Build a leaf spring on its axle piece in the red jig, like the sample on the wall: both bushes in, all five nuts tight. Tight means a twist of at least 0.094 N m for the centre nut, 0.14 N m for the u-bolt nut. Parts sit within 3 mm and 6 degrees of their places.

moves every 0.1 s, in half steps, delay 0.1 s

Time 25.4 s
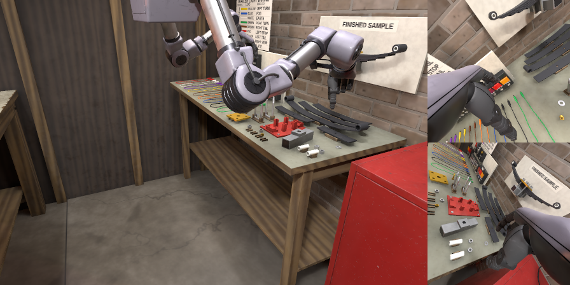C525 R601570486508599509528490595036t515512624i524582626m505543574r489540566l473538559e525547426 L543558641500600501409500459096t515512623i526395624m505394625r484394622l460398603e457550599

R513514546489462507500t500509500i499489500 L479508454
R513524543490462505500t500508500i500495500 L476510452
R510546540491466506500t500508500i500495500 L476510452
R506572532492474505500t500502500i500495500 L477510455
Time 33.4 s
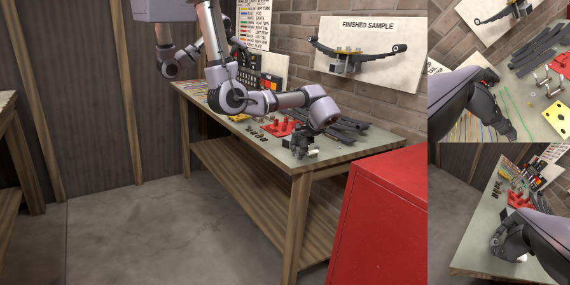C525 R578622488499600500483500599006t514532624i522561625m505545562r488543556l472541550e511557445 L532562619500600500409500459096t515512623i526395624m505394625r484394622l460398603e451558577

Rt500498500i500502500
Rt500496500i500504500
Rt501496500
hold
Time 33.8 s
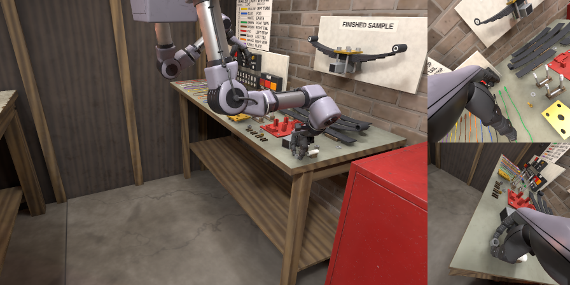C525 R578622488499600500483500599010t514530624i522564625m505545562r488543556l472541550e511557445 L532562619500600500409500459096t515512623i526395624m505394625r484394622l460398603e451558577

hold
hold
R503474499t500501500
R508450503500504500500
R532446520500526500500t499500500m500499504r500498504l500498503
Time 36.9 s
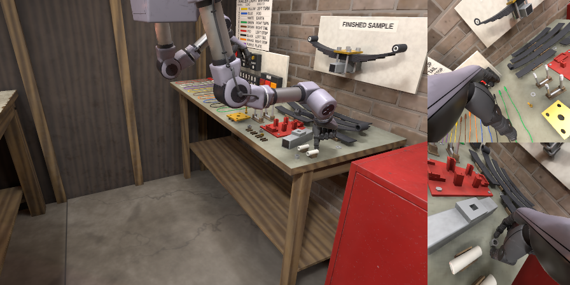C525 R603622507500600500556500583012t515527624i522565625m505543574r489540566l473538560e515557465 L532562619500600500409500459096t515512623i526395624m505394625r484394622l460398603e451558577

R500506500
hold
R500500500i500501500
hold
Rt500499500
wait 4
Rt501504500i500497500
Rt500504500i499496500
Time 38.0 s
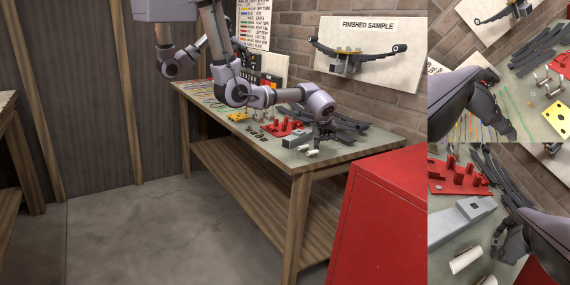C525 R603622507500600500556500583013t515527624i522566625m505543574r489540566l473538560e515557466 L532562619500600500409500459096t515512623i526395624m505394625r484394622l460398603e451558577

Rt500504500
Rt500504500i500496500
Ri500496500
Rt500503500i500496500
Rt500501500i500498500
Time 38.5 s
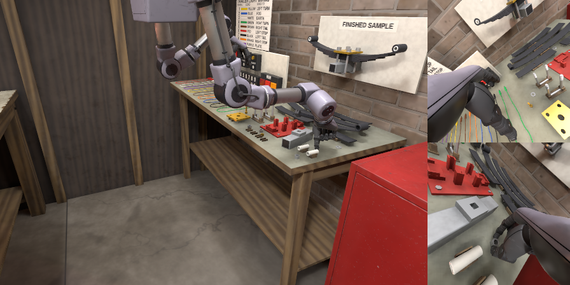C525 R603622507500600500556500583006t515532624i522561626m505543574r489540566l473538560e515557466 L532562619500600500409500459096t515512623i526395624m505394625r484394622l460398603e451558577

Rt501506498i500494497m500500499r500500499l500500499
Rt501512496i499489495m500500497r500500497l500500497
Rt502514496i499487495
Rm500500497r500500497
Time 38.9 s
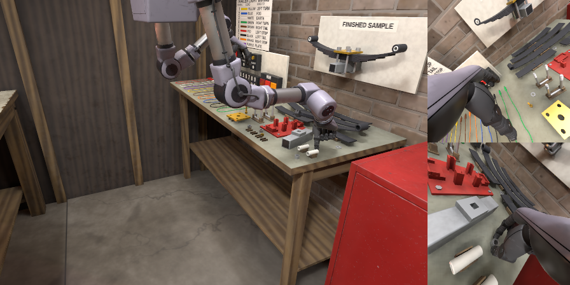C525 R603622507500600500556500583004t515533624i522560625m505543573r489540565l473538558e515557465 L532562619500600500409500459096t515512623i526395624m505394625r484394622l460398603e451558577

Rm500500497r500500497l500500498
Rt503512496m500500497l500500498
R500498500m500500497r500500497l500500498
R498474499m500500497r500501497l500500498
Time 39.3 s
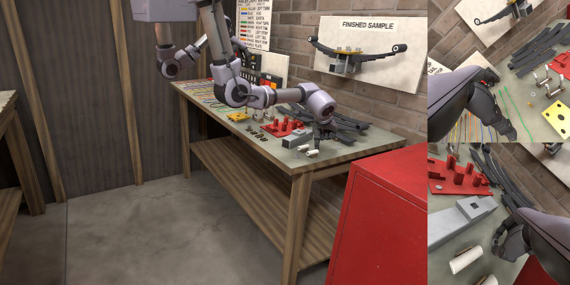C525 R603622507500600500556500583003t514534624i522560625m505543569r489540561l473538556e515557465 L532562619500600500409500459096t515512623i526395624m505394625r484394622l460398603e451558577

R495442497502498501500
R464432487500488500500m500500497r500501497l500501498
R422438474500474500500
R380464462499460502500
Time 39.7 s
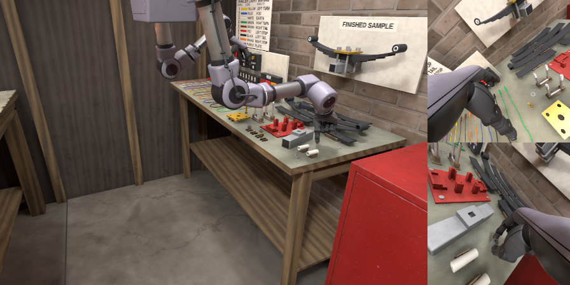C525 R600613506501600500553499585003t514534624i522560625m505543566r488541558l473538553e512558463 L533562619500600500409500459096t515512623i526395624m505394625r484394622l460398603e451558577

R363486459501454503500m500501498r500501499l500501498
R371520461501456503500
R394550466501462503500
R437562477501476503500
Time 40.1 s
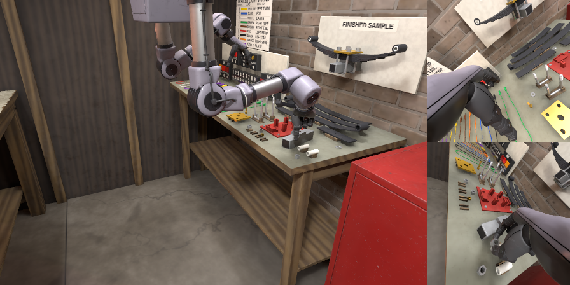C525 R572611497501600500523500597003t514534624i522560625m505544563r488542556l472539551e491559449 L532562619500600500409500459096t515512623i526395624m505394625r484394622l460398603e451558578

R479558489502490501500
R499538497
hold
hold
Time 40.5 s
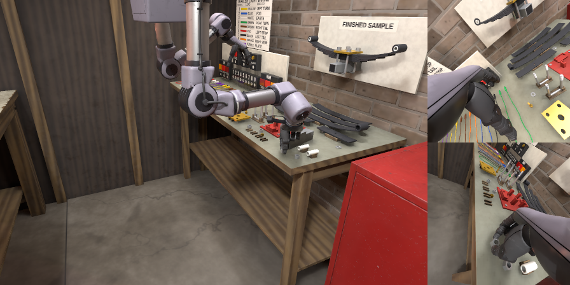C525 R567621495500600500516500599003t514534624i522560625m505544563r488542556l472539551e490558448 L532562619500600500409500459096t515512623i526395624m505394625r484394622l460398603e451558577

hold
R500502500
R503504499
R503506499
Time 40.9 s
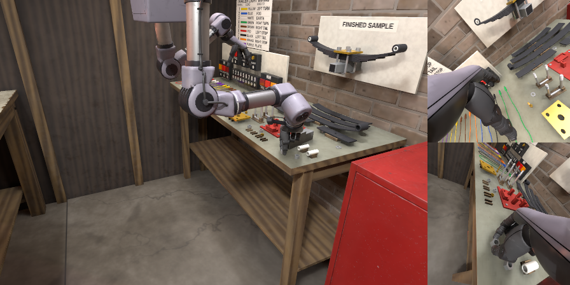C525 R567621495500600500516500599003t514534624i522560625m505544563r488542556l472539551e491558448 L532562619500600500409500459096t515512623i526395624m505394625r484394622l460398603e451558577

R503508499
R500508500
hold
R500500500
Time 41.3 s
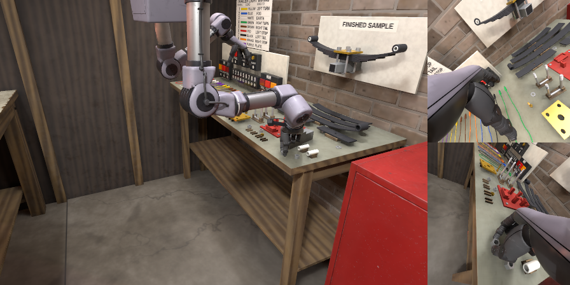C525 R567622495500600500516500599004t514534624i522559625m505544563r488542556l472539551e491558448 L532562619500600500409500459096t515512623i526395624m505394625r484394622l460398603e451558577

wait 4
Rt504512496m500501500r500501500l500501500
Rt503508498i499491497
Rt501502499i500497499m500500499r500499500l500500501
Rt499500500i500501500m500499500r500499500l500499500
Rt499500500
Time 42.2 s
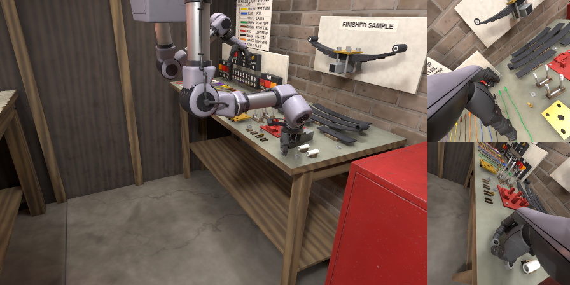C525 R567622495500600500516500599005t515532624i522560625m505545563r488542556l472540551e491558448 L532562619500600500409500459096t515512623i526395624m505394625r484394622l460398603e451558577

Rt500499500i500501500
Ri500501500
Rt500497500i500503500
Rt500497500i500503500
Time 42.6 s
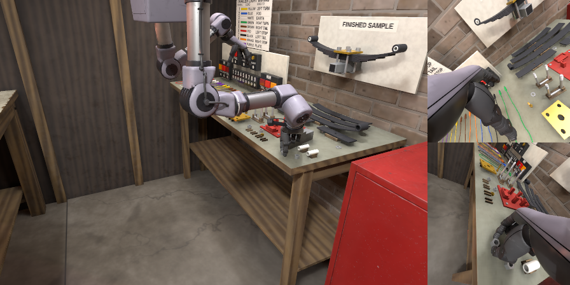C525 R567622495500600500516500599007t514531624i522561625m505544563r488542556l472539551e491558448 L532562619500600500409500459096t515512623i526395624m505394625r484394622l460398603e451558577

Rt500497500i500503500
Ri500501500
Rt500498500
hold
Rt501500500
Rt500501500
hold
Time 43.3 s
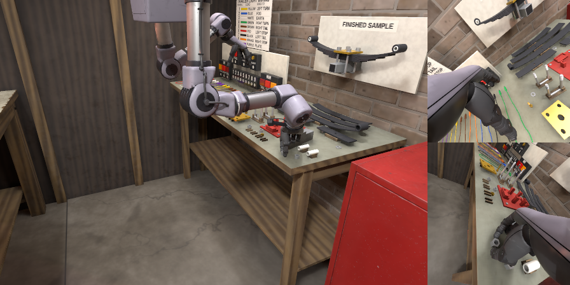C525 R567622495500600500516500599011t514528624i522564625m505544563r488542556l472539551e491559448 L532562619500600500409500459096t515512623i526395624m505394625r484394622l460398603e451558577

R500494500
R500472500
R500444500m500500504r500499503l500499503
R499416502t501499500i500501500m500500506r500499505l500499504
R498398503m500500506r500498508l500499505
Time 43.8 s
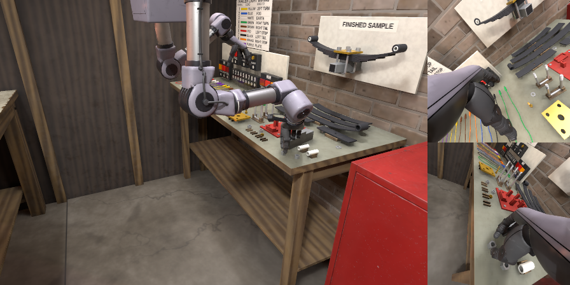C525 R567615495500600500516500599010t514529624i522564625m505544565r488541557l473539552e490558446 L532562619500600500409500459096t515512623i526395624m505394625r484394622l460398603e451558577

R498392503m500500506r500499506l500499505
R499400502t500499501m500500505r500499505l500499504
R500426500m500500504l500500503
R500450500
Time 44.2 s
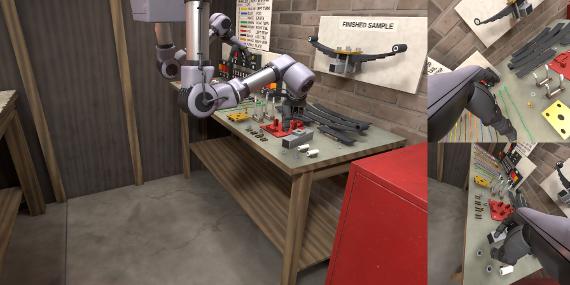C525 R567596496501600500516500599012t515528624i522565625m505544572r489540564l473537558e490558445 L532562619500600500409500459096t515512623i526395624m505394625r484394622l460398603e451558577

R500474500l500500501
Rm500500501
hold
hold
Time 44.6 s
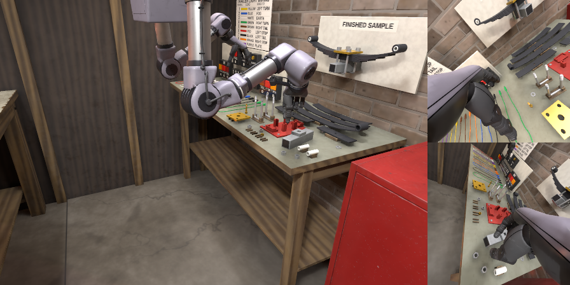C525 R567589495500600500516500599013t515527625i522565625m505544574r489540566l473537559e492558444 L532562619500600500409500459096t515512623i526395624m505394625r484394622l460398603e451558577

R500498500 L500498500
R500488500e501490503 L500488500e500488500
R500474500e500474504 L500474500e500474500
R499466502e498464503 L500466500e498464499
R500470500e499466502 L500470500e498466499
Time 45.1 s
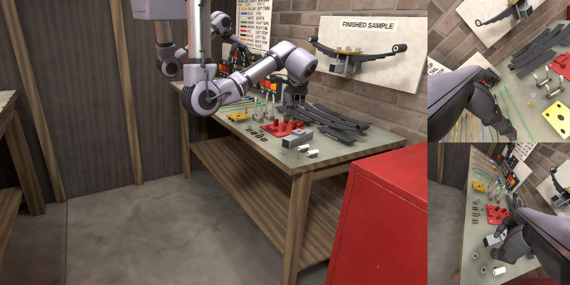C525 R567586496500600500516500599013t515527625i522565625m505544574r489540566l473537559e492556444 L532559619500600500409500459096t515512623i526395624m505394625r484394622l460398603e451555577

R500484500e499480502 L500484500e498480499
L500494500
hold
hold
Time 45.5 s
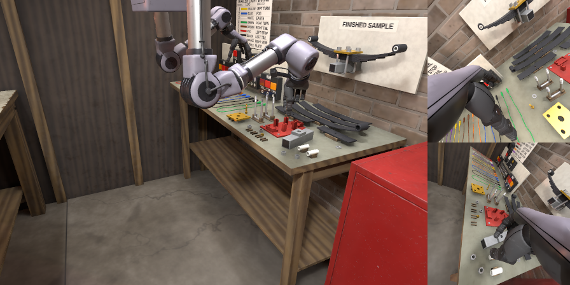C525 R567582496500600500516500599013t515527625i522565625m505544574r489540566l473537559e492551444 L532556619500600500409500459096t515512623i526395624m505394625r484394622l460398603e451551577

hold
hold
B502500505
B505500515
B510501528
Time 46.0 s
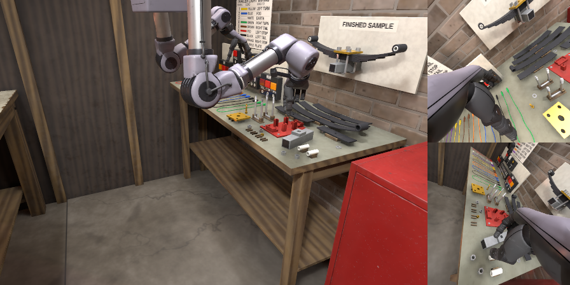C525 R567582497500600500515500599013t515527625i522565625m505544574r489540566l473537559e493551444 L532555620500600500409500458096t515512623i526395624m505394625r484394622l460398603e451551577

B515501541
B519501552
B522502562
B525502570
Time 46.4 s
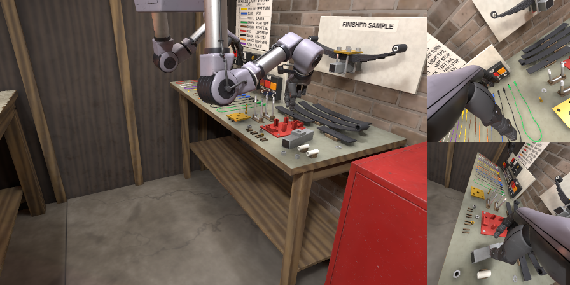C525 R574582516500600500500500600013t515527625i522565625m505544574r489540566l473537559e508551454 L521555633500600500416500445096t515512623i526395624m505394625r484394622l460398603e447551579

B527503577
B528503580
B528503580
B528503579
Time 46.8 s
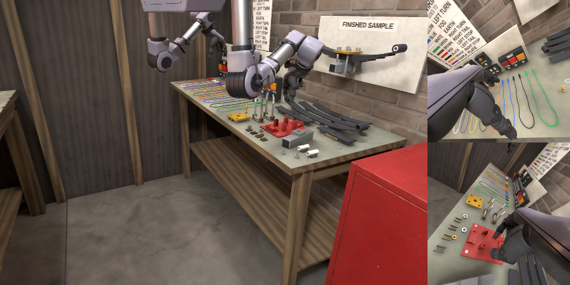C525 R579582547500600500478500598013t515527625i522565625m505544574r489540566l473537559e529551472 L500555649500600500431500428096t515512623i526395624m505394625r484394622l460398603e440551580

B527503576
B525502571
B522502565
B518502554
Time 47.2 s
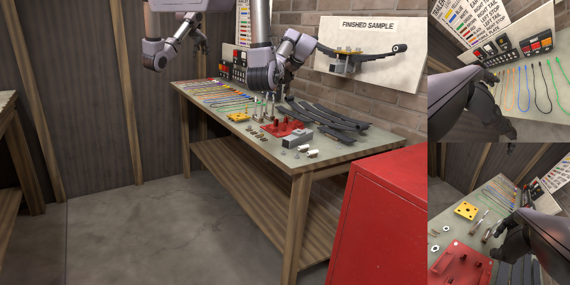C525 R577582576500600500458500591013t515527625i522565625m505544574r489540566l473537559e544551492 L479555659500600500447500415096t515512623i526395624m505394625r484394622l460398603e435551579

B515501543
B511500532
B507500519
hold
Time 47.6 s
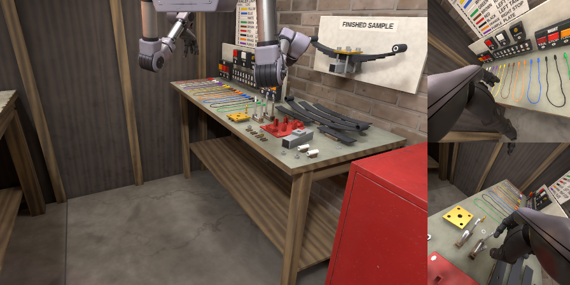C525 R574582589500600500449500586013t515527625i522565625m505544574r489540566l473537559e549551502 L468555662500600500456500410096t515512623i526395624m505394625r484394622l460398603e432551578

hold
hold
hold
hold
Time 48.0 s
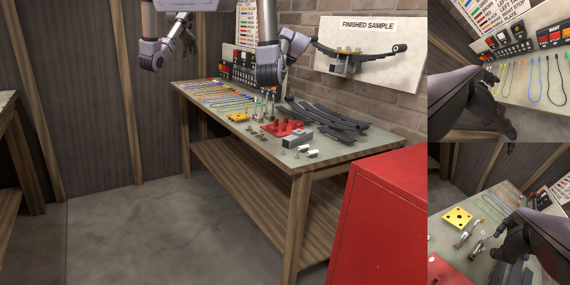C525 R574582589500600500449500586013t515527625i522565625m505544574r489540566l473537559e549551502 L468555662500600500456500410096t515512623i526395624m505394625r484394622l460398603e432551578

R500502504494504510500t500497500i500503501
R497506508487506520500t500498500i500502501
R498508511484508525500t500495499i500505500
R497508508483508527500t501500500i500500499
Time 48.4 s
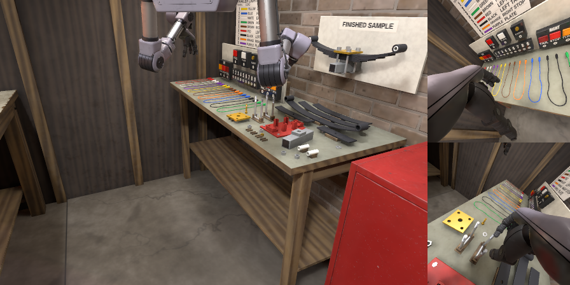C525 R573583590488599494452500588016t515525625i522568626m505544574r489540566l473537559e554551505 L468555662500600500456500410096t515512623i526395624m505394625r484394622l460398603e432551578

R497508508485508528500t500497500i500503500
R497508508486508526500t500499500
R497510508486508526500t500495500i501505500
R498510506484508525500t500499500i500501500
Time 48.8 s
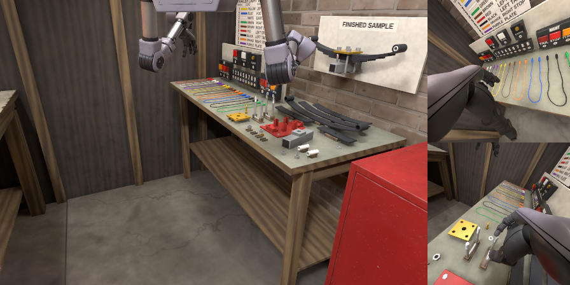C525 R571585591469594484457501590020t515522624i523571626m505544574r489540566l473537559e560550508 L468555662500600500456500410096t515512623i526395624m505394625r484394622l460398603e432551578

R498510506484508525500t500497500i500503500
R497510508486508526500t500499500i500501500
R496510510485508528500t500495500i500505500
R497510508484508525500t500499500i500501500
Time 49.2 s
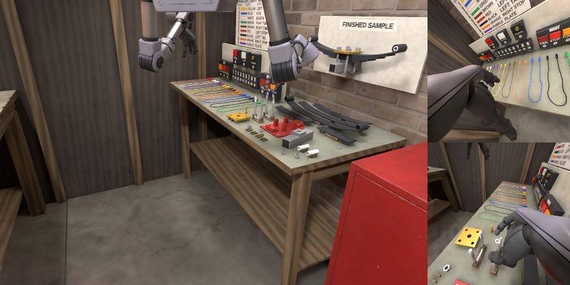C525 R570586592453585477461503592024t515520624i523573626m505544574r489540566l473537559e564549511 L468555662500600500456500410096t515512623i526395624m505394625r484394622l460398603e432551578

R497514508484508525500t500496500i500503500
R496520507487508525500t500499500i500501500
R498526503491504518500t500496500i500504500
R497532501495502508500t500493500i500507500
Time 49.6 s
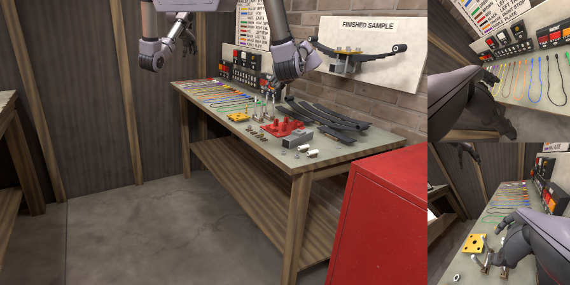C525 R569590594436572471465507594029t515517624i523577626m505544574r489540566l473537559e568548517 L468555662500600500456500410096t515512623i526395624m505394625r484394622l460398603e432551578

R498522499t500490500i501510500
Rt500489500i501511500
R503502499t500488500i501511500
Rt500488500i501511500
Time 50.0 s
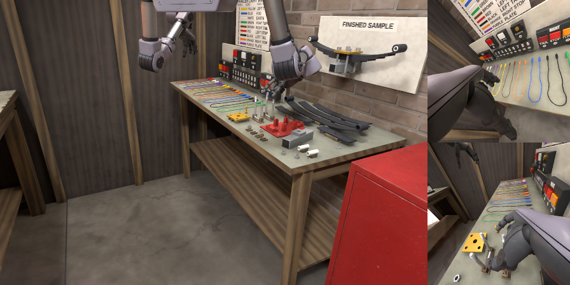C525 R569593594436571471466507594048t515504625i524589626m505544574r489540566l473537559e568548518 L468555662500600500456500410096t515512623i526395624m505394625r484394622l460398603e432551578

Ri501508500
hold
hold
R500502500
hold
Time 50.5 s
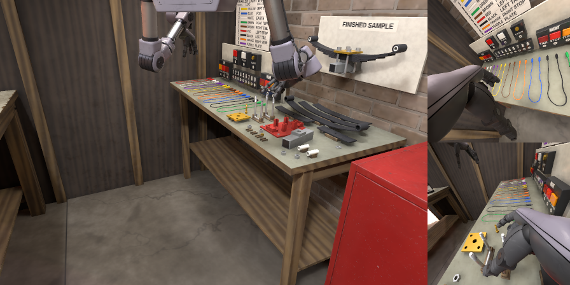C525 R569593594436571471466507594060t515496625i525597626m505544574r489540566l473537559e568548518 L468555662500600500456500410096t515512623i526395624m505394625r484394622l460398603e432551578

R499500502
hold
hold
R501516498
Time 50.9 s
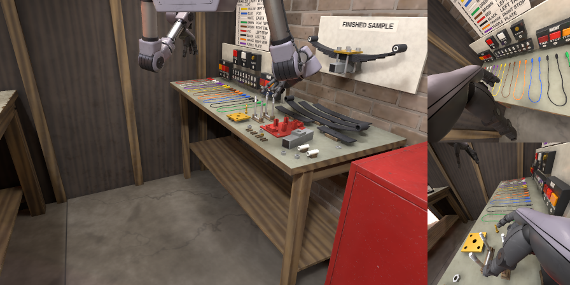C525 R569593594436571471466507594060t515496625i525597626m505544574r489540566l473537559e567548518 L468555662500600500456500410096t515512623i526395624m505394625r484394622l460398603e432551578

R503530499
R502536501
R501534503
R499530502
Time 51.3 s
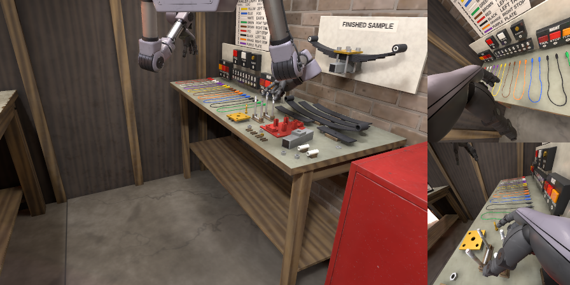C525 R569599594436571471466507594060t515496625i525597626m505544574r489540566l473537559e567548520 L468555662500600500456500410096t515512623i526395624m505394625r484394622l460398603e432551578

R498524499
R500516500
hold
hold
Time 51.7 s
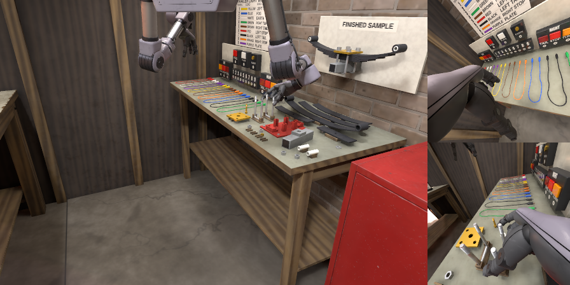C525 R569603594435571471466507594060t515496625i525597626m505544574r489540566l473537559e566549522 L468555662500600500456500410096t515512623i526395624m505394625r484394622l460398603e432551578

Rt501501500i500499500
Rt501504500i500496500
Rt500504500
Rt500504500i500496500
Rt500504500i500496500
Rt500504500i500496500
Rt500504500i500496500
Rt500504500i500496500
